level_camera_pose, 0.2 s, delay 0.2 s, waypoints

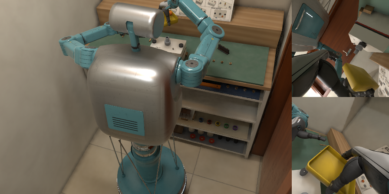R 12 937 1446, -11 99 6, -43 -10 90, 96, tips 15 -12 123, 21 104 125, 3 101 126. L -96 948 1401, 91 -21 35, -38 -12 92, 96, tips 15 22 118, 21 -116 118, 4 -117 120. Base. Camera 1984, -8 74 66, 99 10 0
R503734612489599506457490590096t500500500i500500500m500500500 L476737600591479535462488592096t500500500i500500500m500500500 B500500500

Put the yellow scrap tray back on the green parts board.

R511734610490599506457491590085t500533505i499482504m500487500 L472737600591479535462488592096t500499500i500499500m500499499 B499500500
